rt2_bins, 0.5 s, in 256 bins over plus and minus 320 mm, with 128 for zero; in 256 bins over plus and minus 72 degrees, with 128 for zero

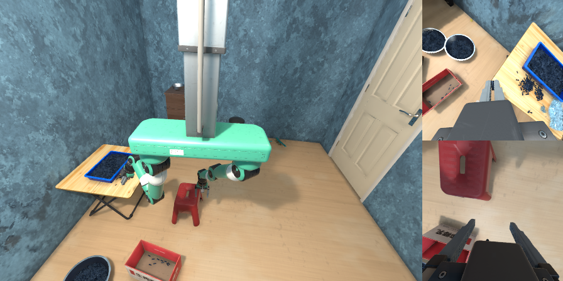R 335 10 443, 1 1 -100, 0 -100 -1, 80. L 190 518 701, 2 50 -86, 76 56 34, 6. Base. Camera -597 -42 1587, 84 0 -55, 4 -100 5

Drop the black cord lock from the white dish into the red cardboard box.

0 128 128 110 127 129 128 0 128 128 112 128 128 128 243 128 128 128
